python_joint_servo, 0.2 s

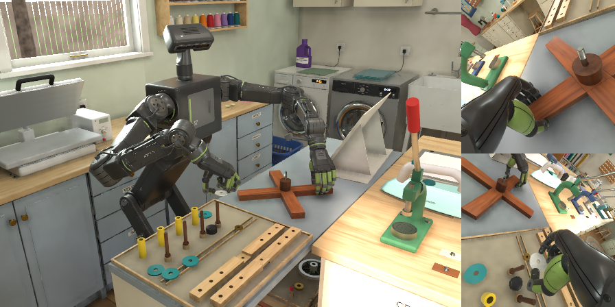R joints 35 65 -11 103 86 -84 -18, 461 -368 125, 0 -1 -100, 78 63 0, 20, tips 17 23 107, 17 69 108, 6 45 64, -10 42 58, -22 41 52. L joints 85 24 -95 75 85 -45 3, 595 26 20, 0 0 -100, -66 75 0, 39, tips 15 -19 125, 21 -73 126, 4 -74 124, -12 -72 122, -28 -70 109. Torso joints 406. Base. Camera 1088 -1209 663, -54 76 -36, 82 57 -2
right.servo_j([0.618, 1.139, -0.197, 1.790, 1.496, -1.469, -0.313])
right.gripper.move(0.020)
right.move_thumb(0.017, 0.023, 0.107)
right.move_index(0.017, 0.069, 0.108)
right.move_middle(0.006, 0.045, 0.064)
right.move_ring(-0.010, 0.042, 0.058)
right.move_little(-0.022, 0.041, 0.052)
left.servo_j([1.486, 0.418, -1.657, 1.304, 1.491, -0.784, 0.053])
left.gripper.move(0.039)
left.move_thumb(0.015, -0.019, 0.125)
left.move_index(0.021, -0.073, 0.126)
left.move_middle(0.004, -0.074, 0.124)
left.move_ring(-0.012, -0.072, 0.122)
left.move_little(-0.028, -0.070, 0.109)
torso.move(0.406)
base.move(0.000, 0.000, 0.000)

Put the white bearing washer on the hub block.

right.servo_j([0.673, 1.073, -0.258, 1.847, 1.435, -1.474, -0.213])
right.gripper.move(0.005)
right.move_thumb(0.017, 0.026, 0.106)
right.move_index(0.018, 0.064, 0.106)
right.move_ring(-0.010, 0.041, 0.058)
right.move_little(-0.021, 0.040, 0.053)
left.servo_j([1.487, 0.417, -1.658, 1.305, 1.489, -0.784, 0.057])
left.gripper.move(0.024)
left.move_thumb(0.017, -0.038, 0.121)
left.move_index(0.020, -0.060, 0.123)
left.move_middle(0.004, -0.072, 0.124)
left.move_ring(-0.012, -0.068, 0.121)
